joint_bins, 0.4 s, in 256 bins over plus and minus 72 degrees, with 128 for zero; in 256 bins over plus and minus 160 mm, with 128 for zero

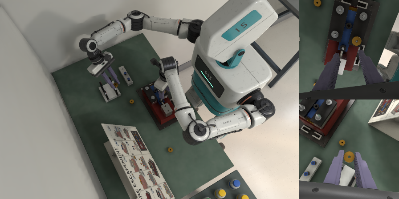R joints 87 46 -71 69 110 -104 -85, 510 -257 1002, -18 42 -89, 92 39 0, 25. L joints 100 -4 -81 98 -80 96 -143, 308 -93 996, 1 0 -100, -92 -40 -1, 45. Torso joints 337. Base. Camera 632 372 2118, -19 -38 -91, -88 48 -1

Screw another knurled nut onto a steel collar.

125 133 130 142 130 129 132 1 127 142 127 138 129 128 149 89 128 128 128 128
